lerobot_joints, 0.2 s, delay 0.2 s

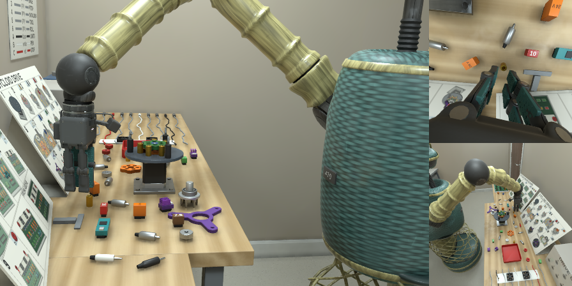R joints 135 15 35 99 -43 -56 60, 756 -61 56, 1 0 -100, 23 97 0, 21. Torso joints 450. Camera 668 894 375, -21 -95 -23, -98 20 5
{"j1.pos": 135.1, "j2.pos": 15.2, "j3.pos": 35.3, "j4.pos": 98.5, "j5.pos": -43.1, "j6.pos": -55.5, "j7.pos": 59.5, "grip.pos": 19, "t1.pos": 449.9}

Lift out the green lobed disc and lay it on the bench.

{"j1.pos": 137.2, "j2.pos": 16.1, "j3.pos": 36.3, "j4.pos": 99.0, "j5.pos": -42.9, "j6.pos": -57.7, "j7.pos": 57.7, "grip.pos": 54, "t1.pos": 449.5}
